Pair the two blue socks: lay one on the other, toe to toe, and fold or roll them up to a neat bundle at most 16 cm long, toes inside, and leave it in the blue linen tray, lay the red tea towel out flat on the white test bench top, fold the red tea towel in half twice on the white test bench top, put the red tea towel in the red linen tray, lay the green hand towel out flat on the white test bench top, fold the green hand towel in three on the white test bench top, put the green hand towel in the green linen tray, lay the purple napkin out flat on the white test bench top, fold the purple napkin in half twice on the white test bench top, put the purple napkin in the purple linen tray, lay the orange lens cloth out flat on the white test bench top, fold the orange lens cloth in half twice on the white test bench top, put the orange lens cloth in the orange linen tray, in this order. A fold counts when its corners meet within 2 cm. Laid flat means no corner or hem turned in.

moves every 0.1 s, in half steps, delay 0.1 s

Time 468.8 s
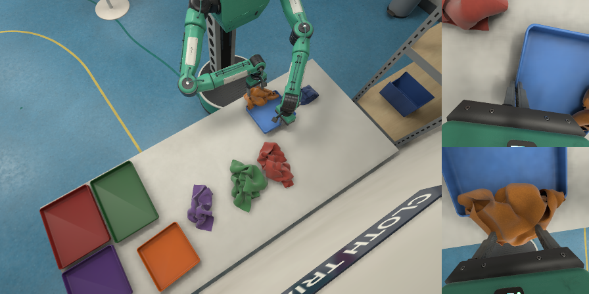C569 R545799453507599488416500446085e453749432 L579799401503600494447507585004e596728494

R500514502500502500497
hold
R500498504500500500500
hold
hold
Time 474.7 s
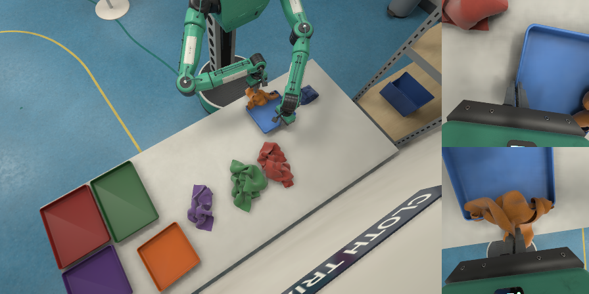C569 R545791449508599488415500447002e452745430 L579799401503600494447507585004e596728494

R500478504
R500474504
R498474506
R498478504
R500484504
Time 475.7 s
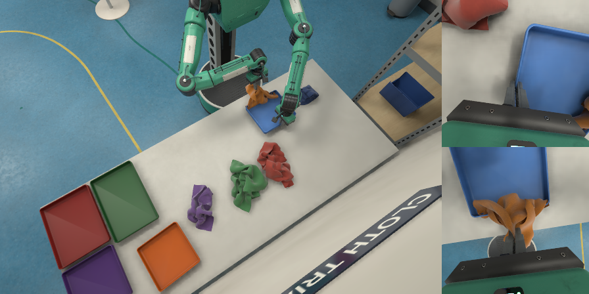C569 R544783450508599488415500447002e452742429 L579799401504600495447506585004e596728494

hold
R500492502
R500484504
R500476506
R500472506e506482494
R498474506
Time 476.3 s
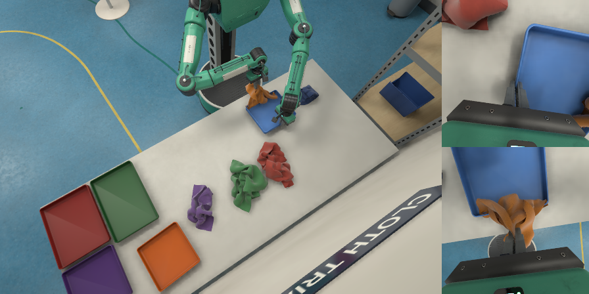C569 R544781450508599488415500447002e453741429 L579799401504600495447506585004e595728494

R498478506
R500484504
hold
hold
R500494504
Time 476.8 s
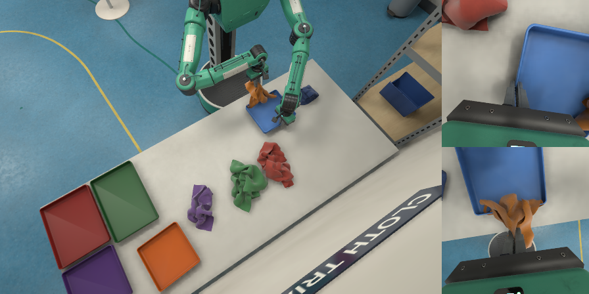C569 R544778450507599488415500447002e453739428 L579799401503600495447506585004e596728494

hold
hold
hold
hold
hold
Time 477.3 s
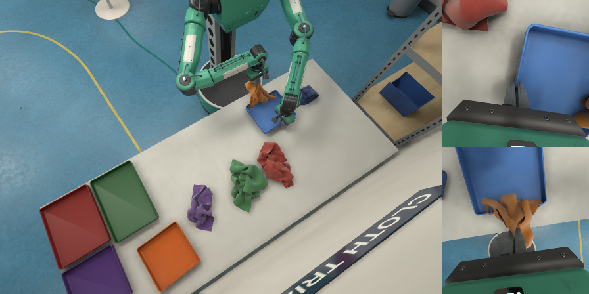C569 R544778450508599488415500447002e453739428 L579799401504600495447507585004e596728494

hold
hold
hold
hold
hold
hold
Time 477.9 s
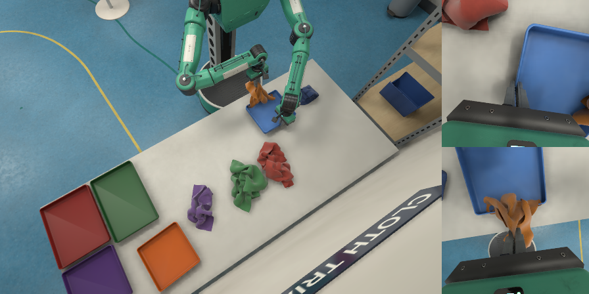C569 R544777450508599488415500447002e453739428 L579799401504600494447507585004e596728494

hold
hold
hold
hold
hold
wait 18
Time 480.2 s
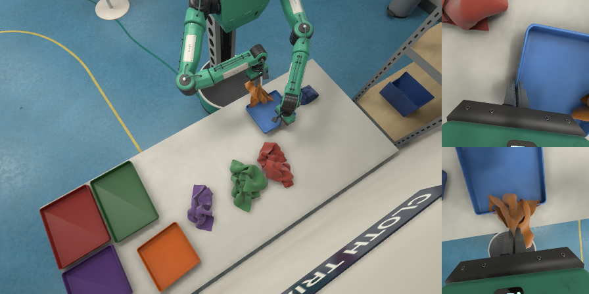C569 R544777450508599488415500447002e453739428 L579799401503600494447507585004e596728494

hold
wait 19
R500512502 L502500500500500500500
R502530500 L502502502504500502500
R500538498 L500502502506500502500
R500536498 L500502504506500502500
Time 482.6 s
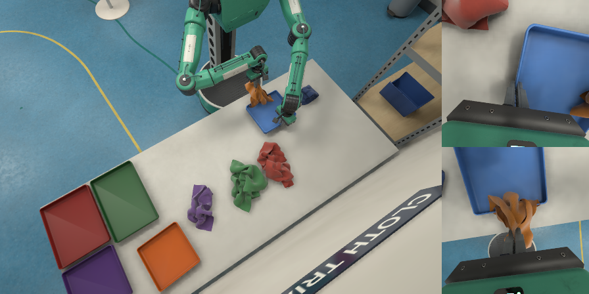C569 R544781450508599488415500447002e453740429 L580799401501600497447503585004e593729494

R502522500 L500498506504500502500
hold
R500500504
L500496508
hold
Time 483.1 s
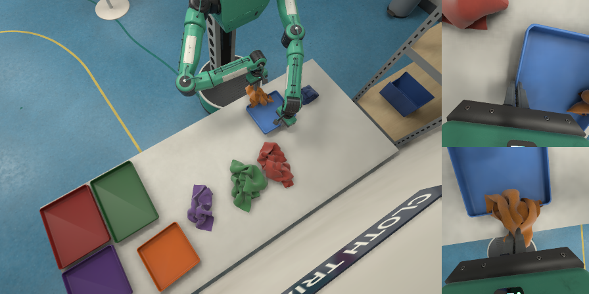C569 R544786450508599488415500447002e452743430 L580800400500600500447500585004e586729493

hold
hold
hold
hold
L500498506498500498520
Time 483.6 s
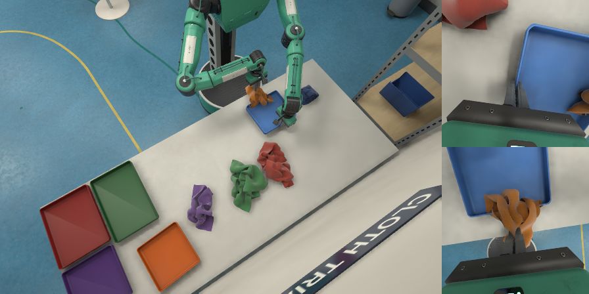C569 R544786450508599488415500447002e452743430 L579800400500600500447499585004e586729493

hold
hold
hold
hold
hold
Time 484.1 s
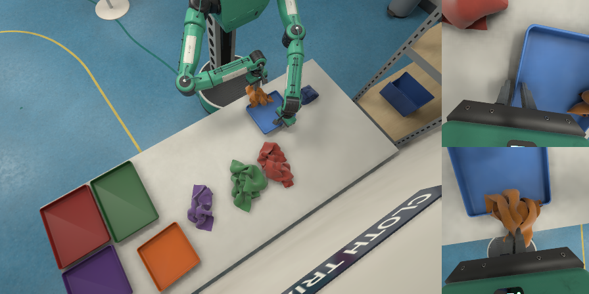C569 R544786450508599488415500447002e452743430 L579800400501600500447501585024e587729493

hold
L500496508
L500496510
hold
hold
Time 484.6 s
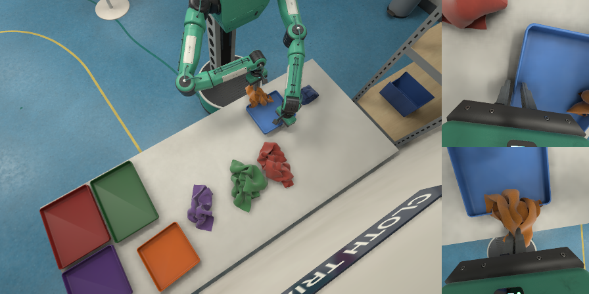C569 R544786450508599488415500447002e452743430 L580800401501600500447501585024e588729493

L500496506
hold
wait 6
L500484506500500500503
L500468506500500500496
L498452510500500502500
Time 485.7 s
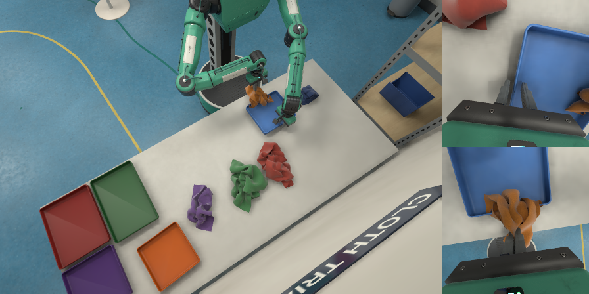C569 R544786450508599488415500447002e452743430 L579798401501600500447500585027e589729493

L494448516504500504486
R502498504 L482462534512500508500
L468482550520500512496e506494500
L464496562524498516500e508502502
L464500564526498516493e506512504
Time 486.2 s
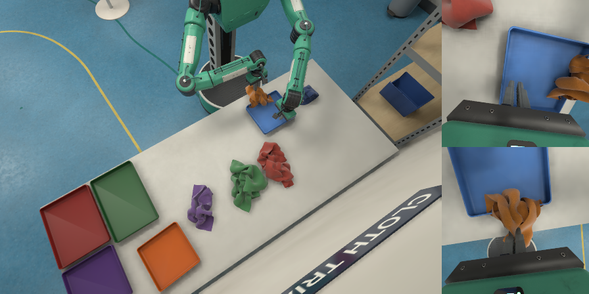C569 R544786450508599488415500447002e452743430 L575790408494599510447488584007e596724494

L464504564526500516500e502518502
L464510558524500516500
L472524546516500510500
L480544538
L486544526
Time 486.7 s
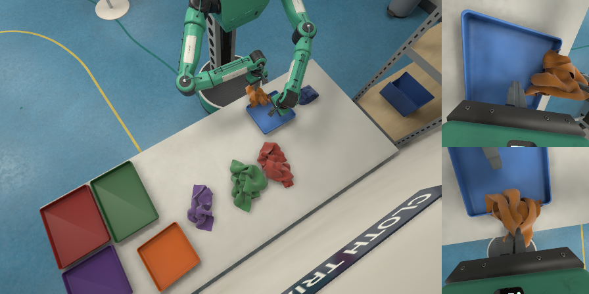C569 R544786450508599488415500447002e452742430 L565796423483594528449467580000e601731496

L490532518500500502500
L496516510
hold
hold
hold
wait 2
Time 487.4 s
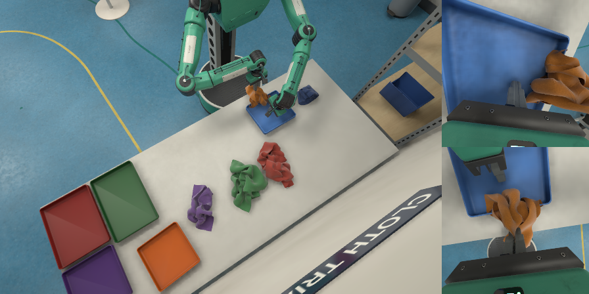C569 R544786450508599488415500447002e452742430 L564800424482594528450467580000e602734497

L500498500
hold
hold
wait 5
L500502504
L500504506
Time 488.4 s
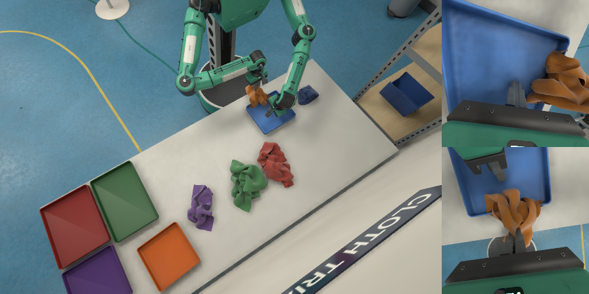C569 R544786450508599488415500447002e452742430 L564800424482594528450467580000e601734497

L498504506
L498504506
hold
L500504504
hold
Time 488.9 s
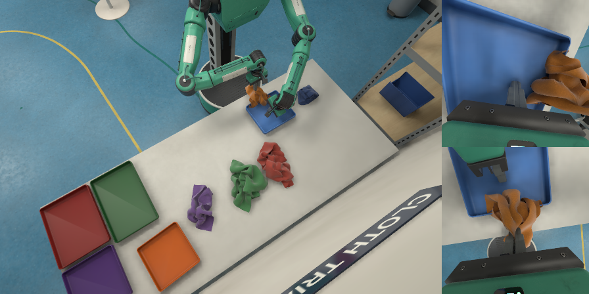C569 R544786450508599488415500447002e452742430 L564801424482594528450467580000e601734497

L500506504
hold
hold
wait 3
R502494500
R502488500
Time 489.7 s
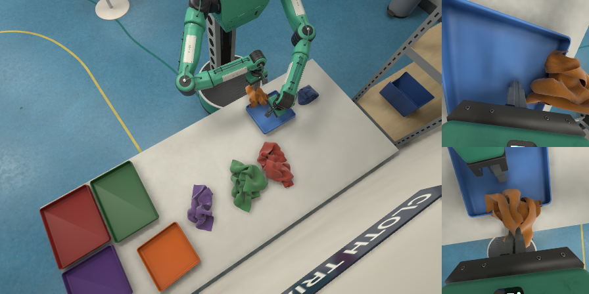C569 R544786450508599488415500447002e452742430 L564801424482594528450467580000e601734497

R504482498
R504480498
R504484498
R504488500
R502492500
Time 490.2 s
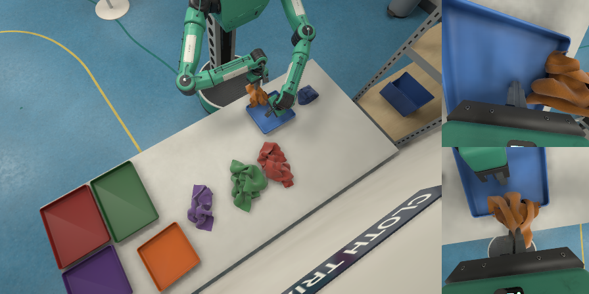C569 R545782449508599488415500447002e453741429 L564801424482594528450467580000e601734497

hold
R500498502
hold
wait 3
R502494500
R504488500
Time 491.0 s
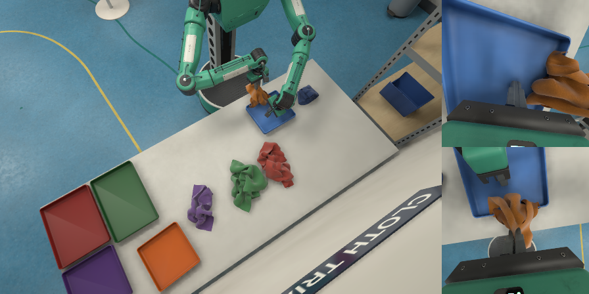C569 R545781449508599488415500447002e453741429 L564801424482594528450467580000e601734497

R506484498
R506482496
R504484494
R504488496
hold
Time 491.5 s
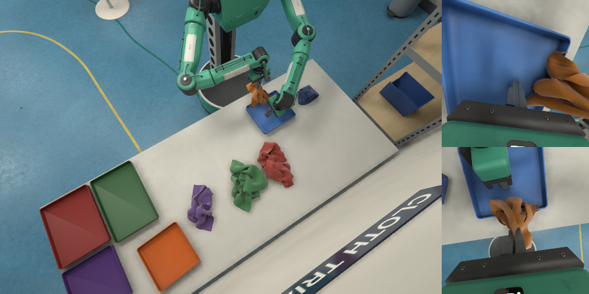C569 R546778447508599488415500447002e454739428 L564801424482594528450467580000e601734497

hold
R500496502
hold
hold
hold
hold
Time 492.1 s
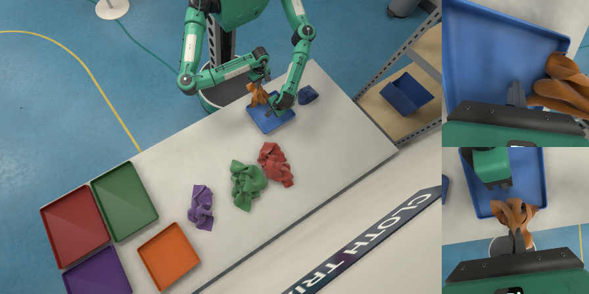C569 R546778447508599488415500447002e454739428 L564801424482594528450467580000e601734497

R502494500
R504490498
R506484496
R508480494
R508482496
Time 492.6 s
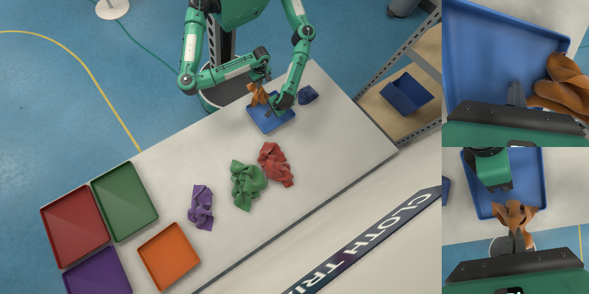C569 R547776446507599488415500447002e455738428 L564801424482594528450466580000e601734497

R506486498
R504488500
hold
hold
hold
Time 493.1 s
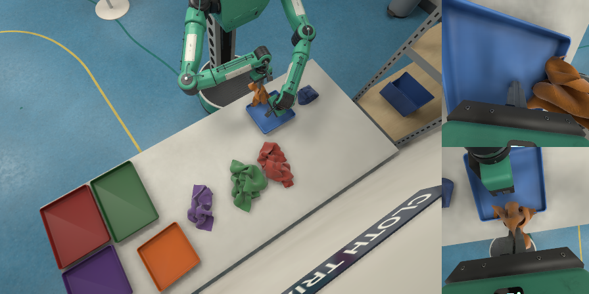C569 R548774445507599488415500447002e456737428 L564801424482594528450466580000e601734497

hold
hold
R500490502
R500488500
R498484498
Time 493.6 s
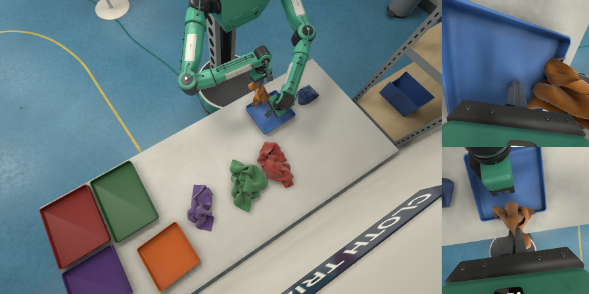C569 R548774445508599488415500447002e456737428 L564801424482594528450466580000e601734497

R496480498
R498480498
R500484500
R500488500
R500482502
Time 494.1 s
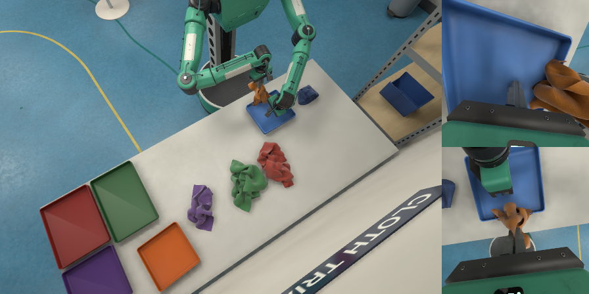C569 R547772445507599489415500447002e456736427 L564800424482594528450466580000e601734497

hold
hold
hold
hold
hold
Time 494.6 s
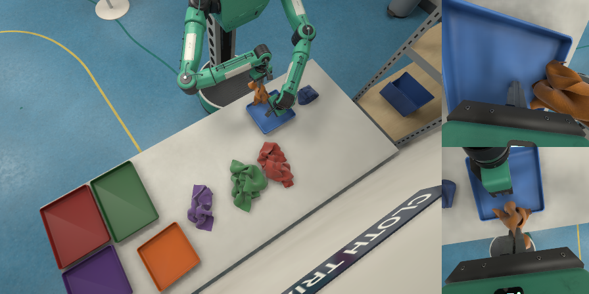C569 R547771445507599489415500447002e456736427 L564800424482594528450466580000e601734497

R502488502
R502484504
R504480504
R506478506
R504478506
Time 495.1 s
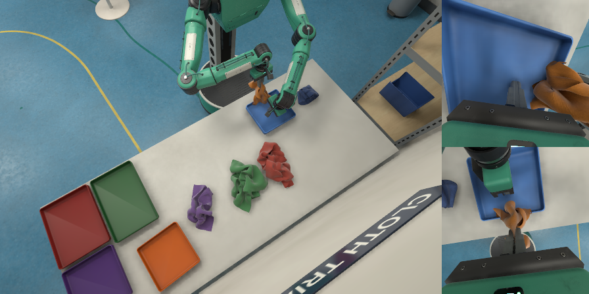C569 R548769445507599489415500447002e457735427 L564799424482594528450466580000e601733497

R504480504
hold
hold
R500486502
hold
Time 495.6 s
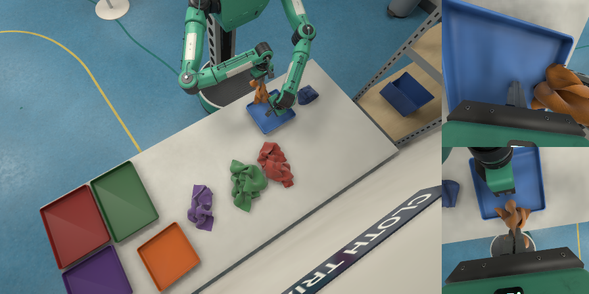C569 R548768445507599489415500447002e457735427 L564799424482594528450466580000e601733497

hold
hold
hold
R498484504
R496480506
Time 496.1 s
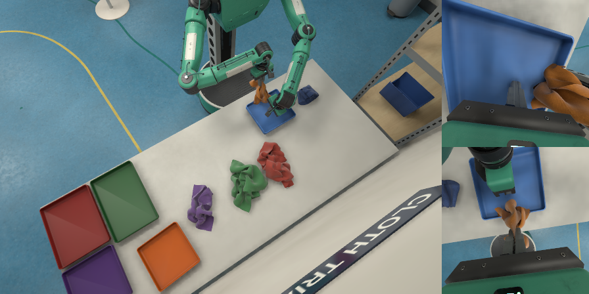C569 R548768446507599489415500447002e457734427 L564799424482594528450466580000e601733497

R496476506e498480496
R496476506e498472494
R498478506e498480496
Re500490498
R502480502
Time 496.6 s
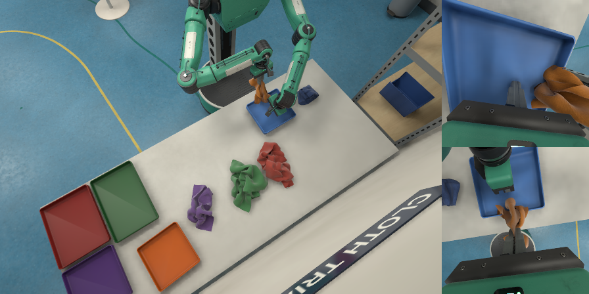C569 R547766446507599489415500447002e457731426 L564798424482594528450466580000e601733497

hold
hold
hold
hold
hold
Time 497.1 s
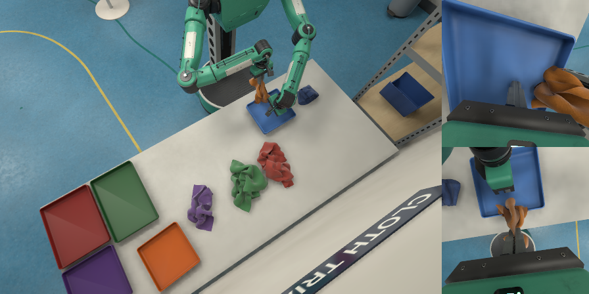C569 R547766446507599489415500447002e457731426 L564798424482594528450466580000e601733497

R502484504
R504482504
R506480504
R506480504
R504480504
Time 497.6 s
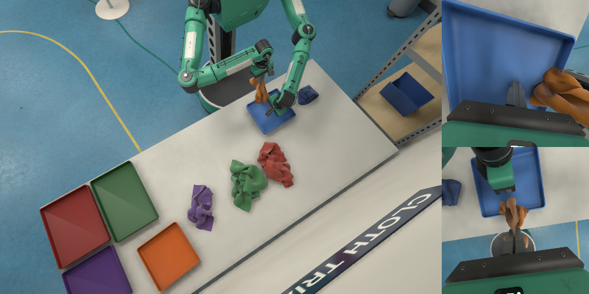C569 R548765447507599489415500447002e457731426 L564798424482594528450466580000e601733497

R502480504
hold
R500482502
hold
hold
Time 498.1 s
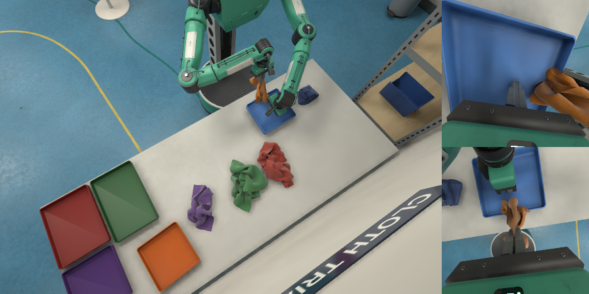C569 R548765447507599489415500447002e458731426 L564798424482594528450466580000e601733497

hold
L502532506
hold
R502482500
R502480500
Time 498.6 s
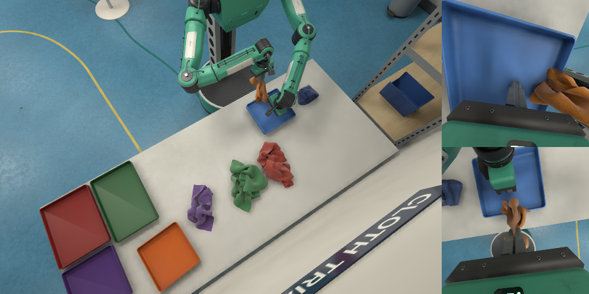C569 R548765447507599489415500447002e458731426 L564798424482594528450466580000e601733497

R504478500
R504478500
R504478500
R502480500
hold
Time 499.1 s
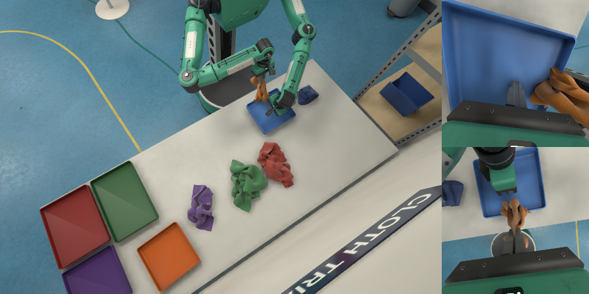C569 R549764446507599489415500447002e459730426 L564797424482594528450466580000e601733497

hold
hold
hold
hold
hold
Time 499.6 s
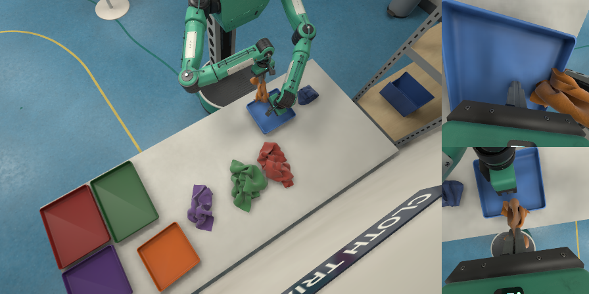C569 R548764446507599489415500447002e459730426 L564797424482594528450466580000e601733497

hold
hold
hold
hold
hold
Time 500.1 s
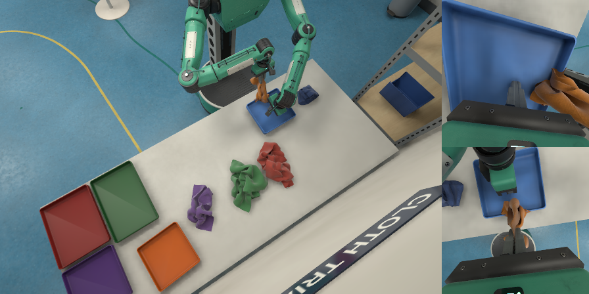C569 R548764446507599489415500447002e459730426 L564797424482594528450466580000e601733497

hold
hold
hold
hold
hold
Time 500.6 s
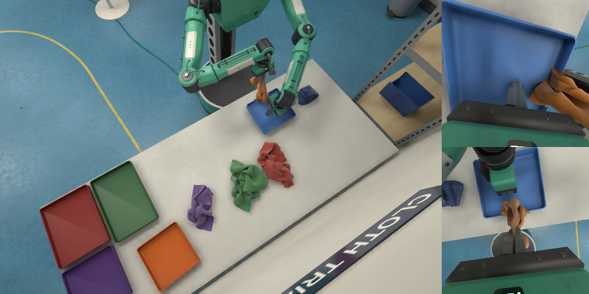C569 R548764446507599489415500447002e459730426 L564797424481594528450466580000e601733497

hold
hold
hold
hold
hold
